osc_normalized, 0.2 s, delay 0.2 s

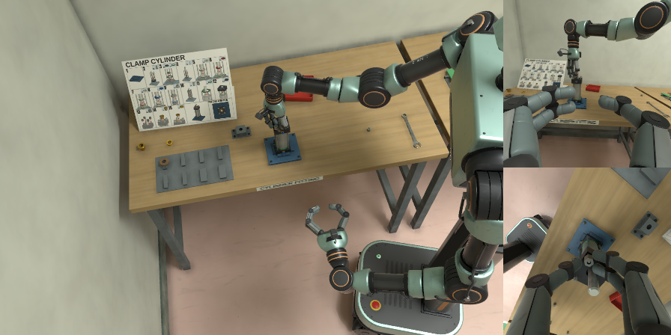R 629 -223 1042, -1 -1 -100, 83 -56 0, 15, tips 0 -16 145, 12 16 146, -12 15 146. L 422 95 1081, 37 -92 11, -93 -37 0, 29, tips 0 24 129, 12 -23 131, -12 -23 131. Base. Camera 395 754 2317, 19 -52 -84, -97 -21 -9

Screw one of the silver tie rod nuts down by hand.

[-0.004, 0.000, 0.000, 0.000, 0.001, 0.588, 0.77, 0.000, 0.000, 0.000, 0.000, 0.000, 0.000, 0.000, 0.000, 0.000, 0.000, 0.000, 0.000, 0.000, 0.000, 0.000, 0.54, 0.000, 0.000, 0.000, 0.000, 0.000, 0.000, 0.000, 0.000, 0.000, 0.000, 0.000, 0.000]
